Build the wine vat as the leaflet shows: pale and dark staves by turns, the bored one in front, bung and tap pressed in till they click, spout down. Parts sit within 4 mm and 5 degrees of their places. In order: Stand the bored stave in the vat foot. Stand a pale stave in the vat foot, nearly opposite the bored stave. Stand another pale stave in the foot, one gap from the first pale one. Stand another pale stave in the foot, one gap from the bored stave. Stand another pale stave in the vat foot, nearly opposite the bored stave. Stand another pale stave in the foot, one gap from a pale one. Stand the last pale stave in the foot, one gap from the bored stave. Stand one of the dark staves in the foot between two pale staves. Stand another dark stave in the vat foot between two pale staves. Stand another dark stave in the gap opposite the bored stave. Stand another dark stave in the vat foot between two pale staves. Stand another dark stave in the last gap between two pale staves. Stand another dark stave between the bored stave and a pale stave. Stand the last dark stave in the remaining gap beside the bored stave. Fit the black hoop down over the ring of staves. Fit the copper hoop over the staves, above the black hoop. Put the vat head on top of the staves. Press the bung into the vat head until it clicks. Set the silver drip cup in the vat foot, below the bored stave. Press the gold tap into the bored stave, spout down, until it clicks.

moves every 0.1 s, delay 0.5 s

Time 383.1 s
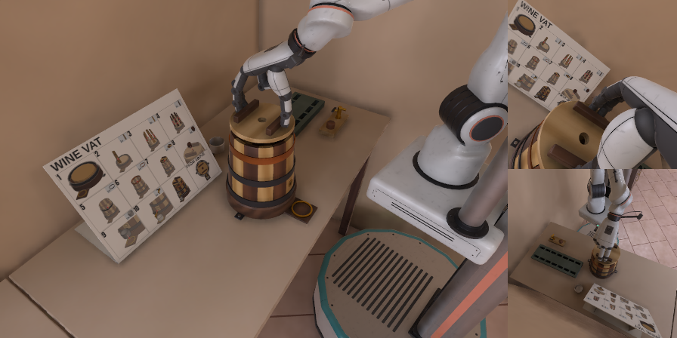C543 R506618433500600503415499552106t521502677i534629678m509630678r486561579l469559572e638527426

R501502501
R501502501
R501502501
R502502500
R501502500
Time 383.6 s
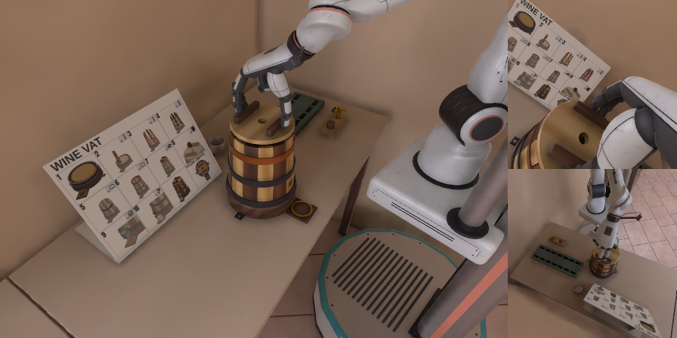C543 R506620433501600503415500552106t522502677i534630678m509630678r486561579l469559572e637527426

R501502500
R501502501
R502502501
hold
R501498501500500500500
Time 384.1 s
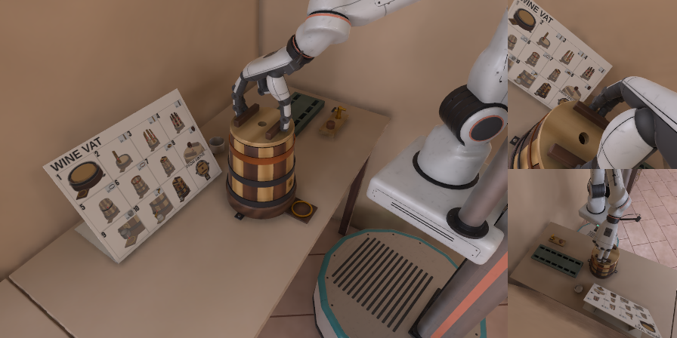C543 R506622434501600503415500552106t522502677i534630678m509630678r486561579l469559572e636527426

hold
hold
hold
hold
hold
R501499500t500518501i499492501m500491500
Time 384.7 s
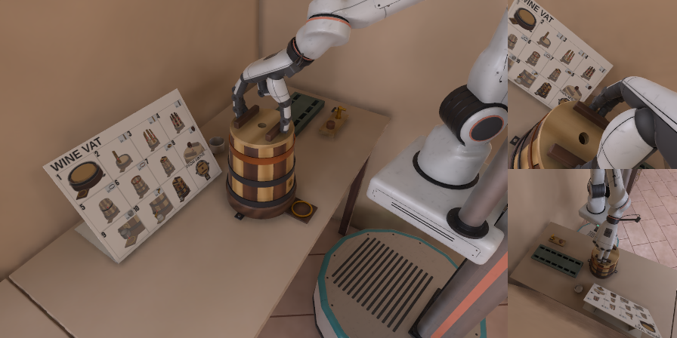C543 R506623433501600503415499552106t522502677i534630678m509629678r486561579l469559572e636527426

Rt500505500i500498500m500497500
Rt500499500i500501500m500501500
Rt500499500i500501500m500501500
Rt500499500i500502500m500502500
Rt500498500i500502500m500502500
Rt500494500i500507500m500508500r500499502l500499502
Rt500493500i500507500m500508500r500499505l500498505
Rt499496500r500498505l501497508
Rr500498509l500499506
Rr500499506l501500503
Rr500500505l501500502
Rr500500503l501500502
Rr500500503l500500502
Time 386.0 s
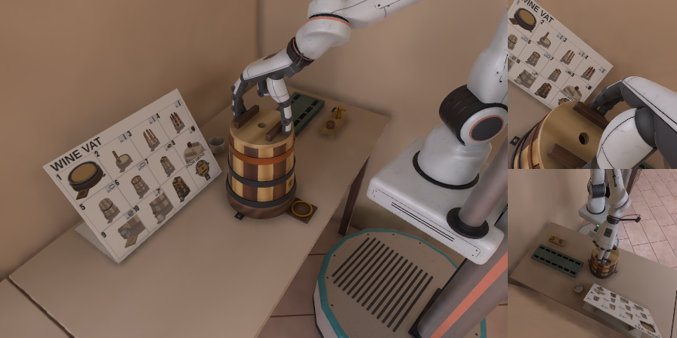C543 R506623433501600503415499552123t522494677i534638678m509638678r486560582l469558574e636527426

Rl500500502
R502498501r500499502l500500502
R502494501
R502488500i500501500l501499501
R501480500l501499501
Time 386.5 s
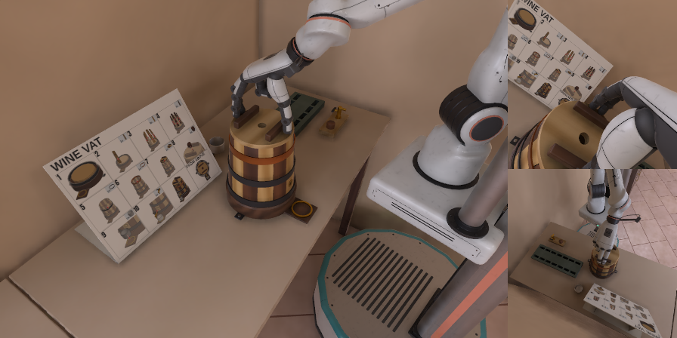C543 R506623433501600503415499552126t521493677i534639678m509640678r486558591l470556581e636527426

R502476502500501500500t500503500i500498500m500498500
R507476510500505500500t500506501i500496501m500497500r500500499
R513480519500510500500t500502500i500498500r500501500
R517490526500513500500m500499500
R519501529500515499500t500506501i500497500m500497500r500501498l500500498
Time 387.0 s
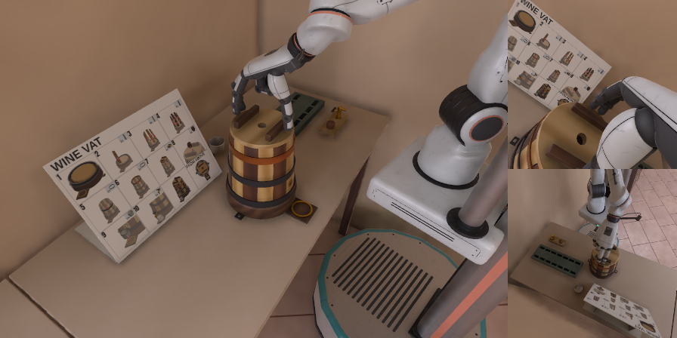C543 R506620433501600503415499552126t521493677i534640678m509640678r486557594l470556584e637527426

R520506530500515499500t500501500i500498500r499500500l500500501
R521505530501515500500t500506500i500493500m500495500r500499501l500500501
R522505530501516499500t500506499i500496500m500495500
R520505528501515499500t500509499i500494500m500492500
R519506528501515499500t500502500i500496500m500495500
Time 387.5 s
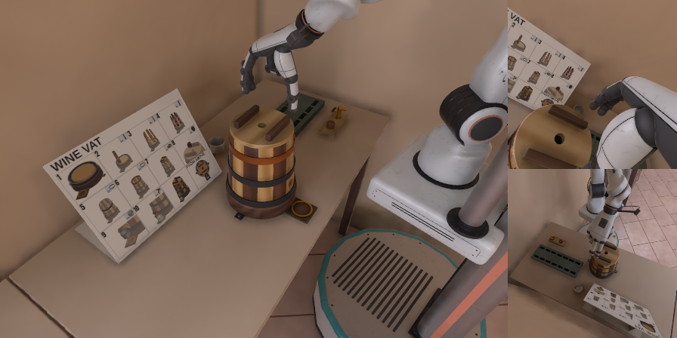C543 R511611442501600502424499565120t521496677i534637678m509637678r486557594l470555584e643527426

R520507529501515499500t500504500i500493500m500495500
R521509528501514500500t500504500i500496500m500495500
R522511528501513500500t500503500i500496500m500495500
R524515528501511499500t500504500i500496500m500495500
R524519528501509499500t500504500i500496500m500495500
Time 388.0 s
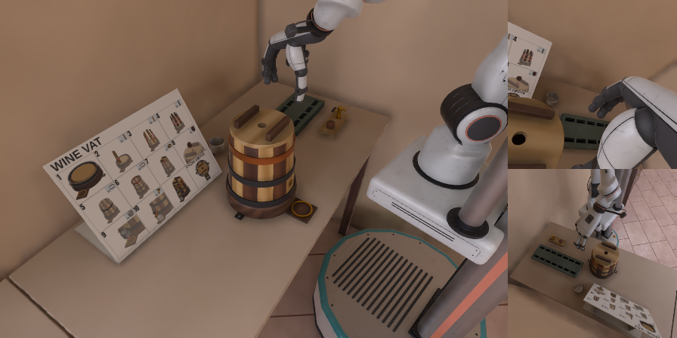C543 R522613458501600502445499584101t522507677i534629678m509628678r486557594l470555585e646528425

R524521526501507499500i500496500m500495500
R524520525501506499500t500504500i500496500m500495500
R524520524501506500500t500504500i500495500
R525520524501505500500t500504500i500495500m500496500
R526519524501505500500t500504500i500496500
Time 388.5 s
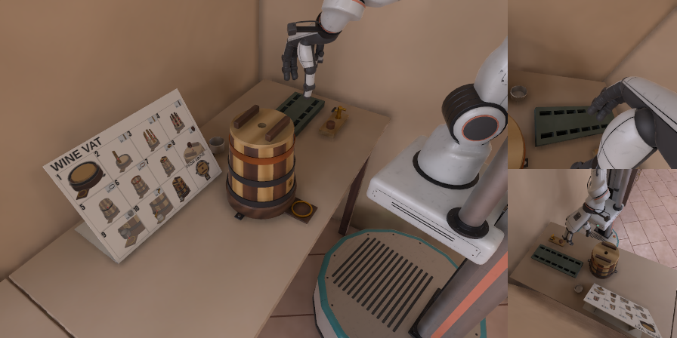C543 R534620474502600501467500594089t522511677i534622678m509621678r486557594l470555585e648528424

R525518524501506500500t500504500r500501499l500500499
R523518524501506500500t500512499i499494499m500494499r500501496l500501497
R522518524501506499500t500503500i500496500m500497500r499500500l501500500
R523518523502505499500t500504500i500497500m500497500r499500500l501500500
R524518522502505500500t500508499i500494500m500494499r500500497l500500498
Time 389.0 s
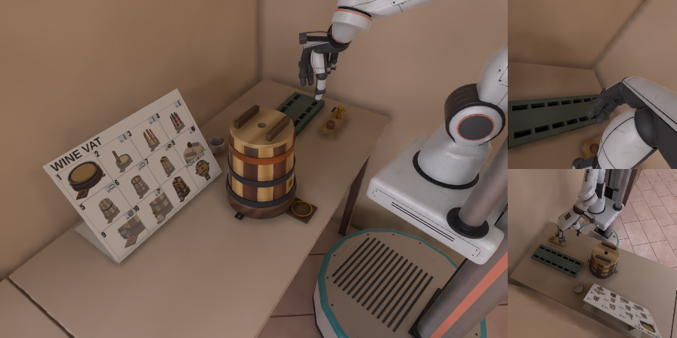C543 R547631487502600501477500597076t522517677i534615678m509614678r486557594l470555585e649528421

R524518522501506500500t500501500i500499500m500499500r500500501l500500501
R523518522501506500500t500507499i500496499m500496499r500500499l500500499
R521520521501505500500t500497501i501500500m500500501r500500503l500500502
R520525520501505499500t500500501i500498501m500498501
R516529515t500501500i500499500r500500501l501500501
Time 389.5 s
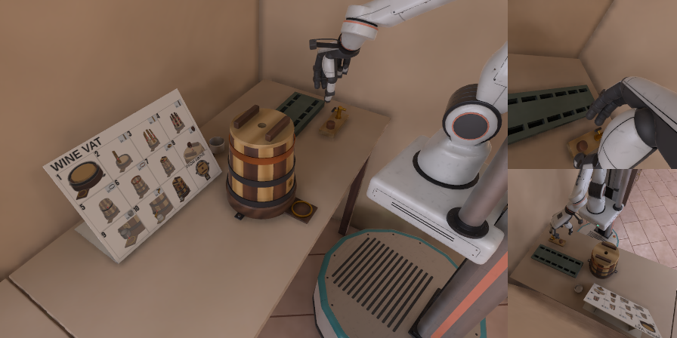C543 R559640500503600501487500599063t522525677i533609678m509609678r485557593l470556584e647528419

R511533510501502500500t500509498i499495499m500496499r500501497l501500497
R506532506502502500500t500503500i500498500m500498500r500500499l501500500
R502530503t500498501i500501501m501500500r500500501
R499524501501500500500t500500501i500500501m500499500r500500501
R499520500t500499500i500499500m500499500r500500501
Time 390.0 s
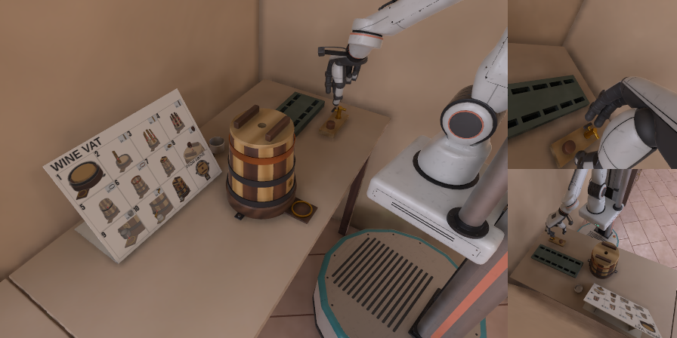C543 R570652512503600500497500600056t521528677i534606678m509606678r486557594l469556584e640527422

R500515500t500499500
R501510500
hold
hold
R500500499i500499500
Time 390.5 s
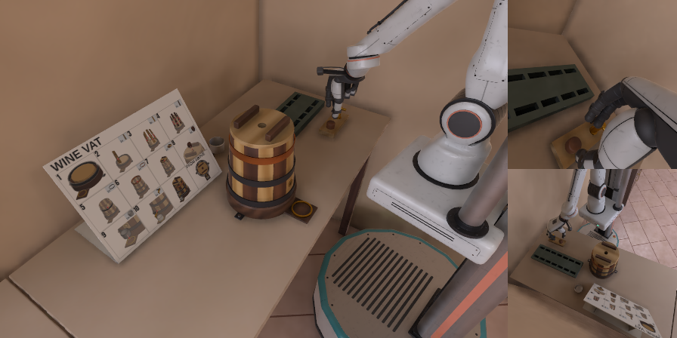C543 R572668514503600501498500600050t522532677i533603678m509603678r486557593l470556584e629527432

R501503499
R501505498t500501500
R501509497m500499500
R501512497t500502500i500499500m500498500
R501514498t500504499i500497499r500500499
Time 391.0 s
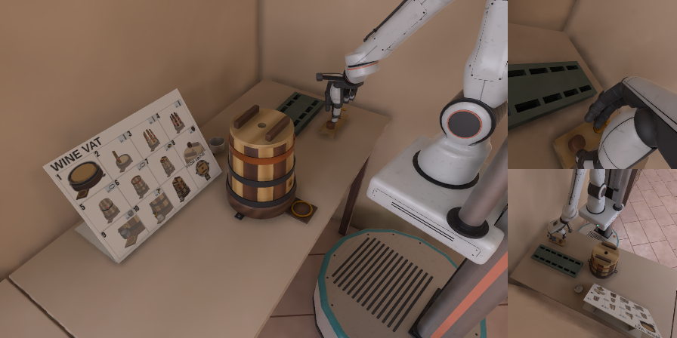C543 R572671514503600501498499600050t521531677i533602678m509602678r486557594l470556584e626528435

R500513499t500502500i500498500m500498500r500500501
R500510500t500504500i500498500r500500499
R501508500t500499500i500500501r500500501
R501506500
R500504500i500501500
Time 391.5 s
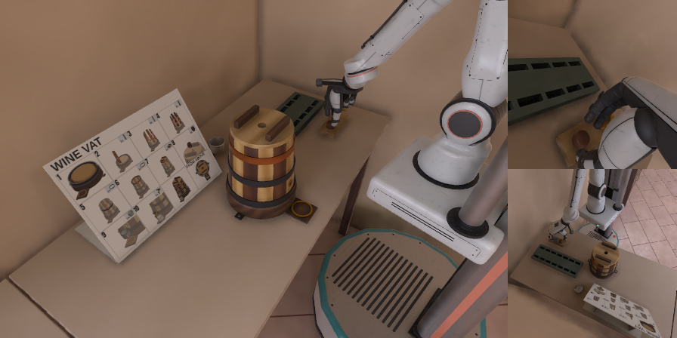C543 R573676513503600501498499600048t521532677i533601678m509601678r486557594l470556584e623529438

R500501500
hold
hold
hold
R499499501t500501500i500497500m500498500
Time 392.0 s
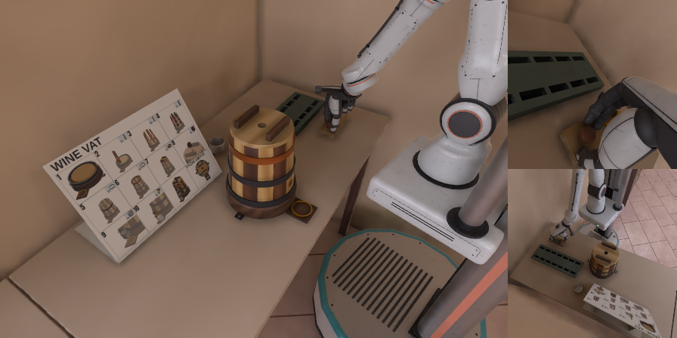C543 R573681513503600501498499600045t521533676i533599679m509599678r486557594l470556584e618530442

R499499502t500502500i500498500m500499500r500500499
R499500502t501510499i500495499m500495499r500500497l500500498
R500500501t500503500i500496500m500496500r500500499l500499500
Rt500499500i500499500m500500501r500500501l500500501
Rt500508498i500495499m500496499r500500499l500500499
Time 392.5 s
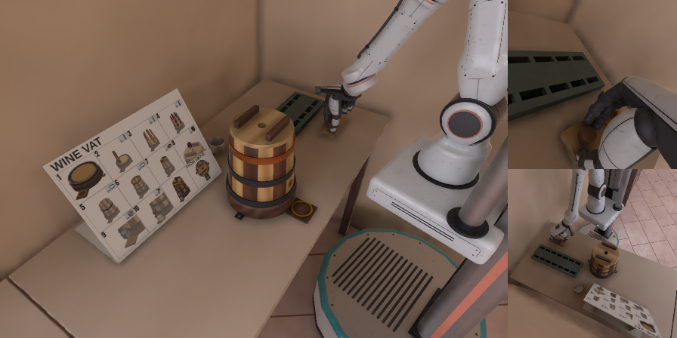C543 R572682513503600501498499600045t521533676i533600678m509599678r486557594l470556584e618530442

Rt500500501i500499500m500499500r500500501l500500501
Rt500503500i500498500m500497499r500500499l501500500
Rt501509498i499495499m500495499r500501497l501501498
Rt500501500i500499500m500499500r500500501l501500500
Rt499496501i500497501m500497501l500500501
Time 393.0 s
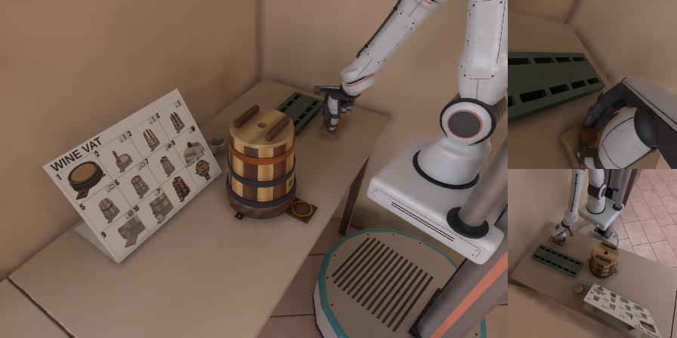C543 R572681514503600501498499600037t522537676i533595678m509596678r486557593l470555584e617530443

Rt499496501i501503501m500502501
Rt500509498i500496499m500496499r500500498l500500499
Rt502522495i499491497m499491497r500500496l501500496
Rt500499500i500498500m500499500r500500501l500500501
Rt500501500i500501500r500500502l500500502
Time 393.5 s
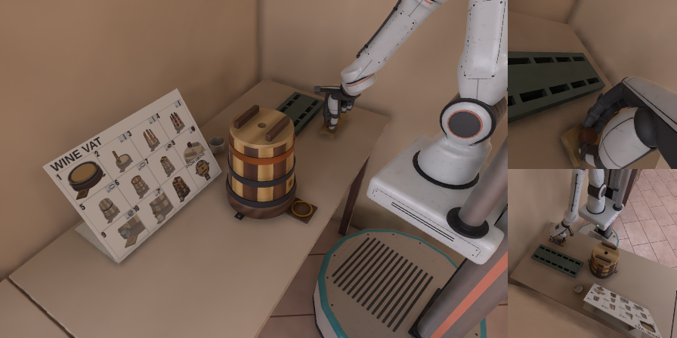C543 R572681514503600501498499600027t522542676i533590677m509591677r486557592l470556583e617530443

Rt501511497i499496499m500495498r499501499l500501500
Rt502523493i499491497m500490496r500500496l501501496
Rt502525492i498489497m499489496r500500496
Ri498489497m499488496r500500496l501501496
R501499500r500500496l501501497
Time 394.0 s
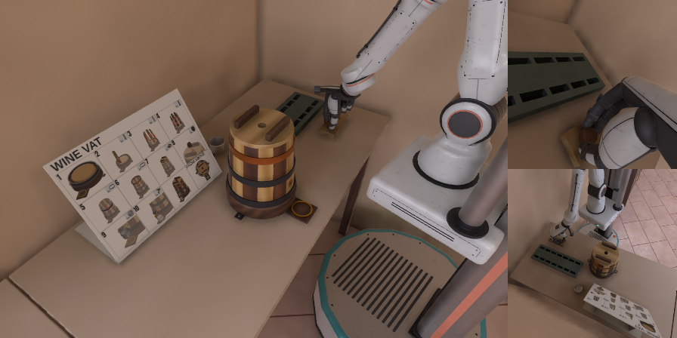C543 R572681514503600501498499600025t522543676i533588678m509589677r486557593l470556583e617530443

R501497500r500501496l500501497
R501494500m500489495r500501496l500501497
R500490500
R500487500r499501496l500501497
R500485500
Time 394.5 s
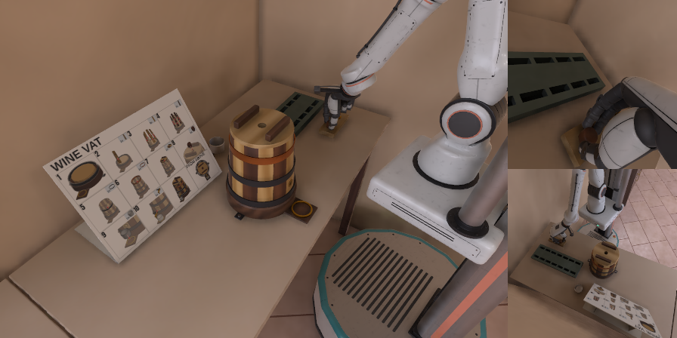C543 R572681514503600501498499600021t522545675i533587677m508588677r486557588l470557579e617530443

R500481500r500501497l500501497
R499478499r500502498
R498475497500501500500
R496473495
R492471493500501500500
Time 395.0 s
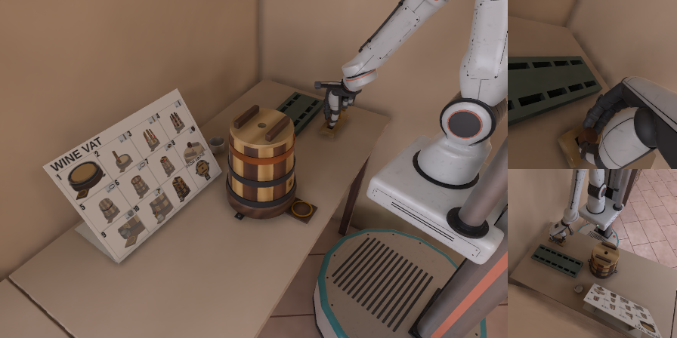C543 R572677514503600501499499600021t522545676i533587677m509588677r486558582l469559574e620529440

R488470490499502500500
R485468488499503500500
R483468487499503499500
R482469487499502499500
R482470486499502500500
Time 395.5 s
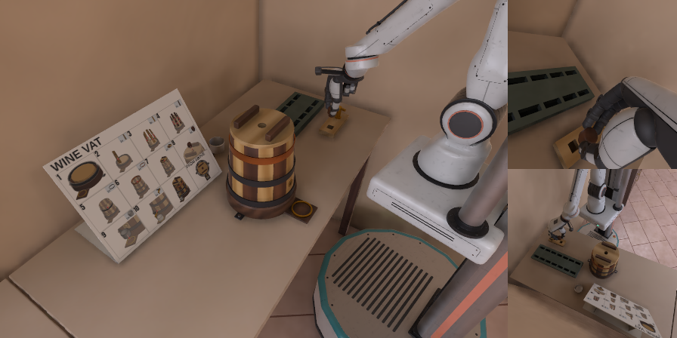C543 R570664512503600502500498600021t522545676i533587677m509588677r486560580l469560572e630527431

R482469486499503500500
R482469485499503500500
R482472483498503500500t501524493r499501499
R481476479498503500500
R480479477499504500500
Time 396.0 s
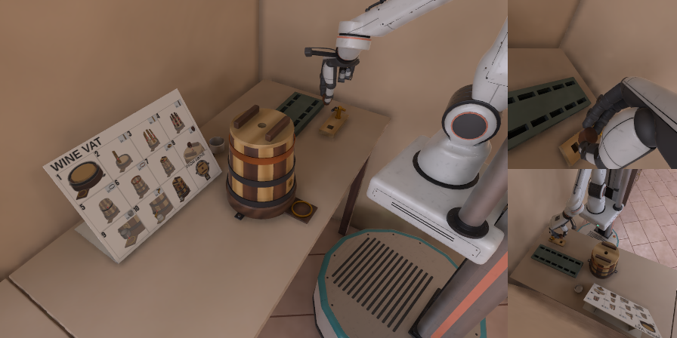C543 R562647506503600502505498600021t522545675i533587677m509588677r486560580l469560572e638527424

R480480476499504500500
R480481477499504500500
R480480476499504500500
R480480475499504500500
R480480475499504500500
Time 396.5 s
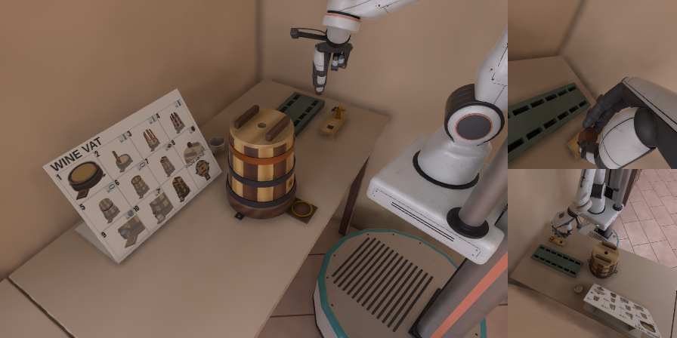C543 R552632495503600501511498599021t522546676i533587677m509588677r485560579l469560572e641527424

R480480475499505500500
R479479474499505500500
R479480474499504500500
R480484473499504500500
R479487471499504500500
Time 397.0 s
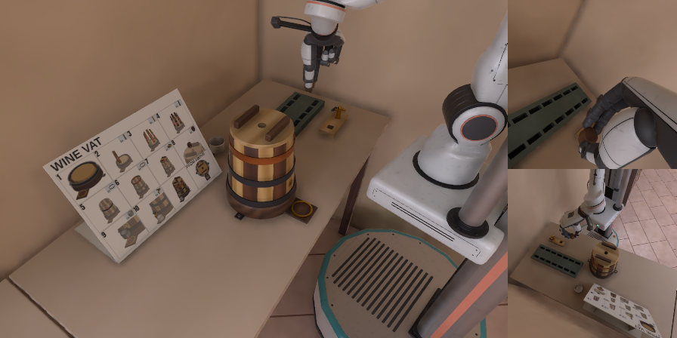C543 R541621482503600501519498598021t522546676i533587677m509588677r485560579l469560572e637527426

R479491470499504500500
R479495470499504500500
R479498470499504500500
R479499469500504500500
R480501470500504500500
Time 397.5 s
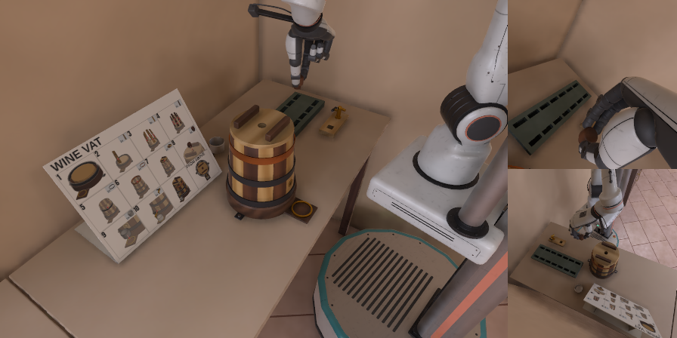C543 R530611467503600501527499596021t522546676i533587677m509588677r485560579l469560572e628527427

R480502471499503500500t500523492m500488495r500501500
R481503474499503501500
R483503476499502501500
R485504482
R488505487
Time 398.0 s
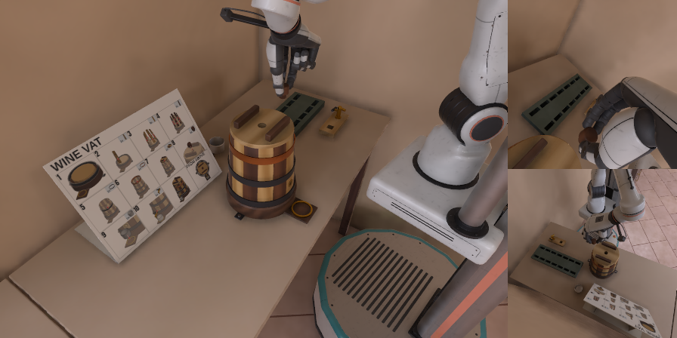C543 R519609450503600501535498594021t522546676i533587677m509588677r485560579l469560572e615529425

R491505492
R494503494
hold
hold
hold
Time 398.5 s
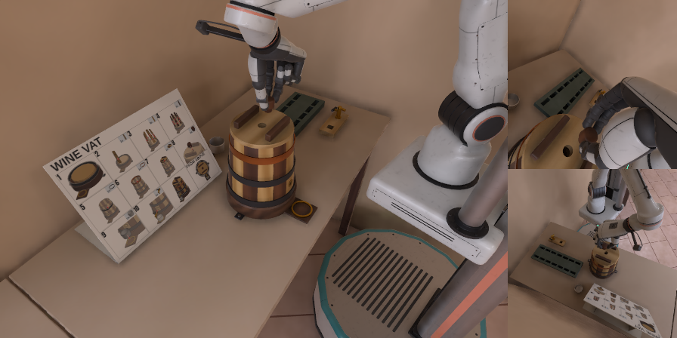C543 R509611437503600500538498593021t521546676i533587677m509589677r486561579l469560572e603533421

hold
hold
R501501500
R501504500
R501508500
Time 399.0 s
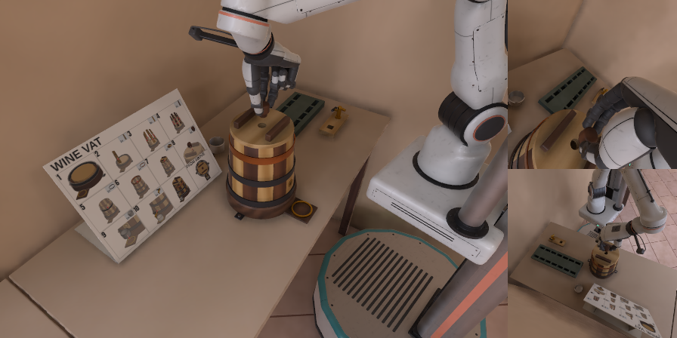C543 R507612435503600500538499593021t521546676i533587677m509589677r486561579l469560572e599535419

R500511500
R500510500
R501508500
R501506500
R501504501
R501501501
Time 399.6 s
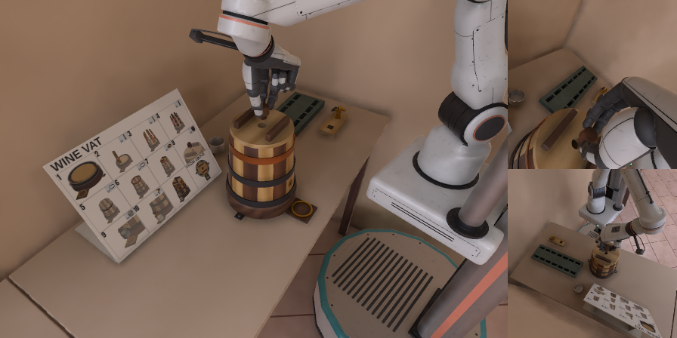C543 R507614435503600500538499593021t521546676i533587677m509589677r486561579l469560572e599535419

hold
hold
R501500500
R500501500
R500502499
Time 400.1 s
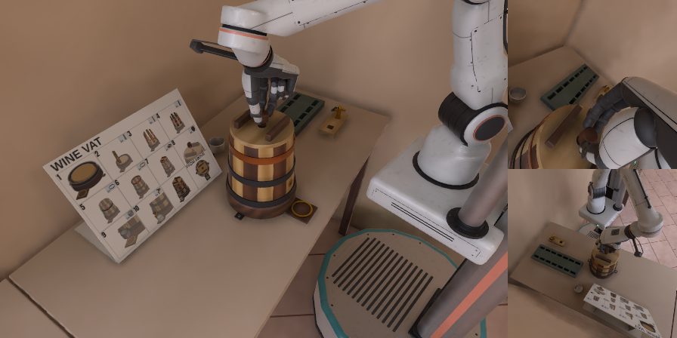C543 R506619435503600500538499593021t521546676i533587677m509589677r486561579l469560572e598536419

R501502499500501500500
R502502500
R501503501
R501503500
R501503500
R501504500t502523492i499490497
